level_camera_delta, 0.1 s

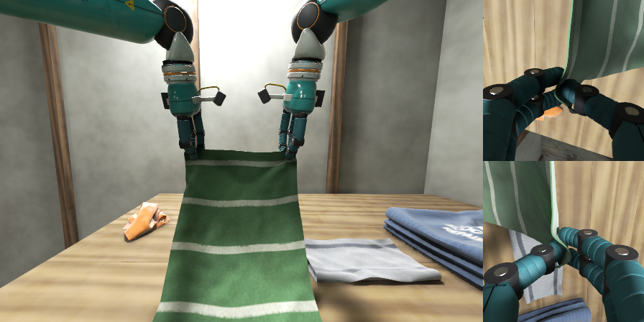R 110 17 372, -5 94 33, 0 -33 94, 0, tips 0 -6 146, 12 4 148, -12 5 148. L -109 21 372, 4 94 32, 1 32 -95, 0, tips 0 6 143, 12 -6 145, -12 -6 144. Base. Head 0 6. Camera 1109, 0 10 99, 100 0 0

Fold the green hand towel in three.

R501516521504500500500t500515493i500487494m500487494 L499517521505500500500t500493497i500505497m500504498 B500500500 E500501
